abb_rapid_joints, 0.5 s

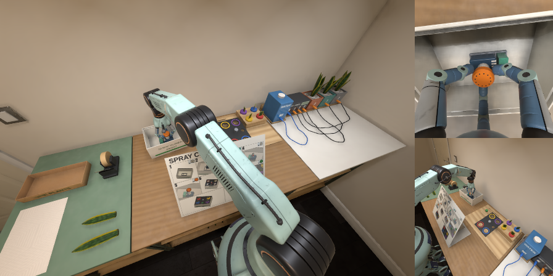R joints -21 65 41 -2 70 -40, 650 247 79, 0 0 -100, 48 88 0, 38, tips 0 -29 145, 22 13 144, -24 12 145. Torso joints 321. Base. Head -18 50. Camera 42 186 709, 61 -20 -77, -31 -95 0
MoveAbsJ [-20.8,64.9,41.1,-1.6,70.2,-39.8], vmax, fine, tool0;
g_MoveTo 38.2;
Set_thumb [0.0,-28.7,145.2];
Set_index [22.5,12.6,144.3];
Set_middle [-23.9,12.3,144.9];
Set_torso [321.5];
Set_base [0.0,0.0,0.0];
Set_head [-18.1,50.0];

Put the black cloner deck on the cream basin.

MoveAbsJ [-16.5,53.6,54.9,-1.7,67.2,-45.3], vmax, fine, tool0;
g_MoveTo 52.9;
Set_thumb [0.0,-34.4,146.4];
Set_index [29.5,16.6,146.3];
Set_middle [-30.9,17.3,145.9];
Set_base [0.1,-0.1,0.0];
Set_head [-17.9,50.0];
